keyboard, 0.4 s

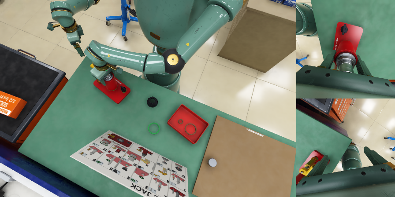R -354 721 589, 0 100 0, -30 0 96, 110. L -192 739 401, 0 100 0, -63 0 -78, 60. Base. Camera 853, 1 93 37, 100 -1 0

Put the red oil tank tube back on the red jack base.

L> f2 z15
